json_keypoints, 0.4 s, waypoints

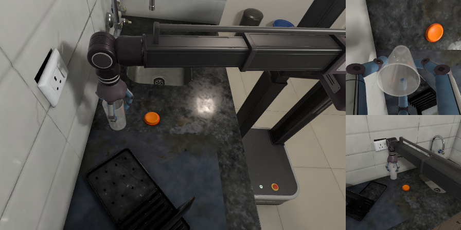R 163 -924 155, 0 0 -100, 50 86 0, 58, tips 0 -46 147, 28 16 146, -29 16 146. Camera 576 -786 735, -57 8 -82, 0 99 10
{"arm": {"points": [162.8, -924.7, 274.9, 143.2, -957.9, 154.8, 182.3, -890.6, 155.1], "thumb": [0.0, -45.8, 146.6], "index": [27.6, 16.3, 146.0], "middle": [-28.7, 16.0, 146.0]}}

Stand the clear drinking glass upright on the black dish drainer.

{"arm": {"points": [334.8, -894.3, 275.2, 319.3, -921.3, 155.1, 351.0, -866.7, 155.3], "thumb": [0.0, -17.3, 138.7], "index": [8.7, -4.7, 135.0], "middle": [-8.1, -4.7, 134.5]}}
